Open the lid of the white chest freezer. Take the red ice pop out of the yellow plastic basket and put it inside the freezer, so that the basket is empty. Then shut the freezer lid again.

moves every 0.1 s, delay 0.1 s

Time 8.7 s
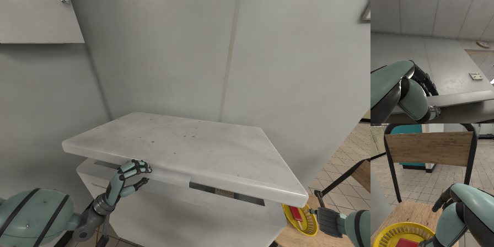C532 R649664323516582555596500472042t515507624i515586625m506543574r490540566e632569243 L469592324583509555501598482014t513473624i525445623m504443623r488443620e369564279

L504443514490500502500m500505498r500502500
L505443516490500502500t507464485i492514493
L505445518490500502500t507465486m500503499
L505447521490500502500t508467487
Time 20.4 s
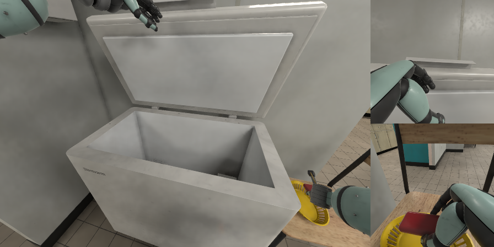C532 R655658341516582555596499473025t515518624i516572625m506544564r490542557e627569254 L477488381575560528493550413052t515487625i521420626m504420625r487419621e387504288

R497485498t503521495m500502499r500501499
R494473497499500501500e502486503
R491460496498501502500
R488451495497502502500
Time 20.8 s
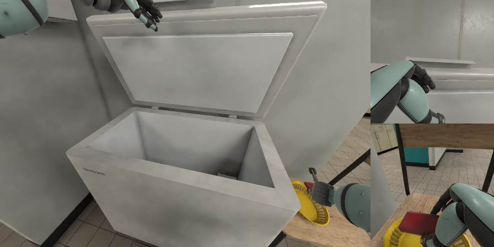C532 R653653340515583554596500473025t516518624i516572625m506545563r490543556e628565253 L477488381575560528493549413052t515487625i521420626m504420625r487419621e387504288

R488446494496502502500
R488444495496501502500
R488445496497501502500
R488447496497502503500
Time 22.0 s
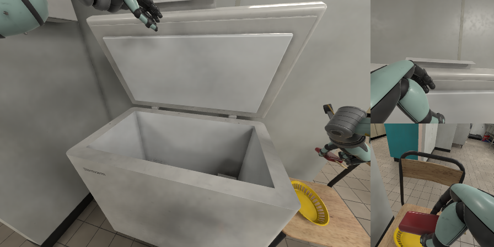C532 R630589337509592539593506464026t517518624i516573625m506545563r490543555e632535249 L477488381575560528493550413052t515487625i521420626m504420625r487419621e387504288

R448488506495504505500e472487539
R447494507496504504500e467479538
R447496507495503504500e462475538
R447497507495503504500e460481536
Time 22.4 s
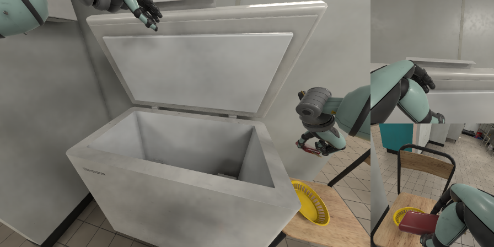C532 R608583340505595531591509459026t517518624i516573625m506545563r490543555e622527262 L477488381575560528493550413052t515487625i521420626m504420625r487419621e387504288

R448498507496504504500e459487535
R448499507496504505500e458493533
R447498508495504505500e455493532
R447501508495503504500e453498531
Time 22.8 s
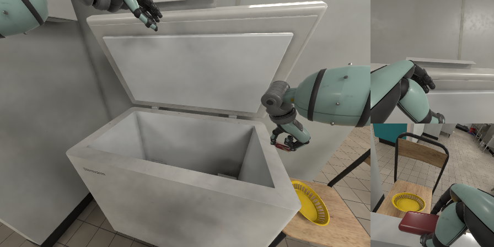C532 R585583343501597525587511453025t517518624i516573625m506545563r490543555e606518274 L477487381575560528493550413052t515487625i521420626m504420625r487419621e387504288

R449505508496503505500e456507529
R454516506495504505500
R465529504495504506500
R476541501496504506500
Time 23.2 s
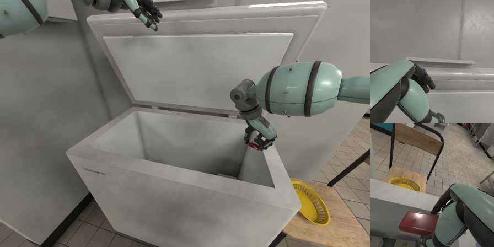C532 R563586347496598517584513447025t517519624i516573625m506545563r490543555e589518285 L477487381575560528493550413052t515487625i521420626m504420625r487419621e387504288

R488548499497503505500
R497548498498502504500
R501541499498502504500
R501531499
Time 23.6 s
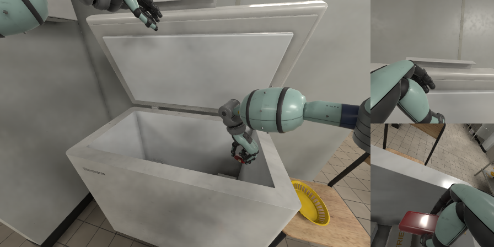C532 R556606347489599512580516442025t517519624i516573625m506545563r490543555e585531290 L477487381575560528493550413052t515487625i521420626m504420625r487419621e387504288

R501516499499501501500
R500504498
hold
hold
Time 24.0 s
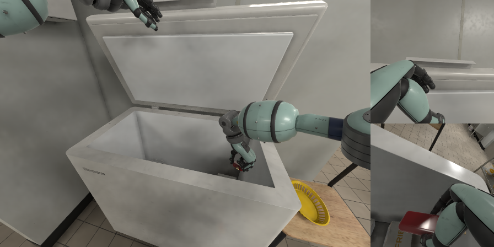C532 R556615348487599510579516440025t517519624i516573625m506545563r490543555e584537291 L477487381575560528493549413052t515487625i521420626m504420625r487419621e387504288

R500510499499498503500
R500524500496497506500
R501538500493496508500
R502545500492495510500
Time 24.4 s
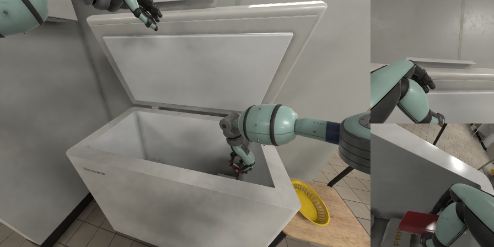C532 R556620348482598507579518442025t517519624i516573625m506545563r490543555e584541292 L477487381575560528493550413052t515487625i521420626m504420625r487419621e387504288

R502549500491494511500t500521496i502478494
R502547500491495511500
R502539499493496509500
R501528498496497507500
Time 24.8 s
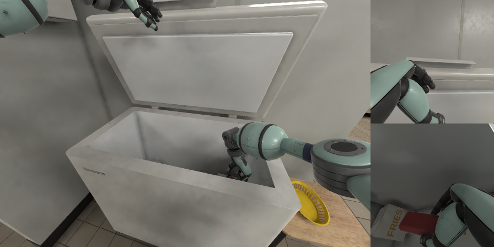C532 R556641348467594491580523445026t516518624i515572625m506545563r490543555e579558294 L477487381575560528493550413052t515487625i521420626m504420625r487419621e387504288

R500514497498498504500
R500503496
hold
hold
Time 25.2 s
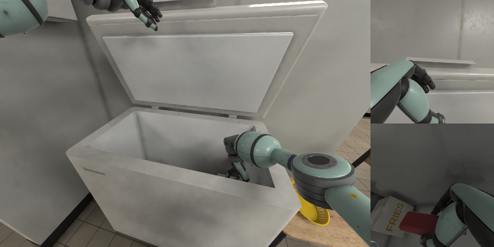C532 R557649348461591485580526446026t516518624i514572625m506545563r490543555e574565294 L477487381575560528493550413052t515487625i521420626m504420625r487419621e387504288

hold
Re483506502
Re482502503
Re481500504
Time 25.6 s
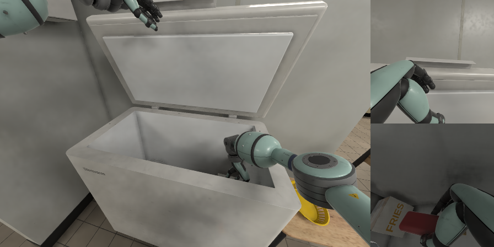C532 R557650348461591485580526446026t516518624i514572625m506545563r490543555e573565294 L477488381575560528493549413052t515487625i521420626m504420625r487419621e387504288

Re481502503
Re481503503
Re482505503
Re482506502
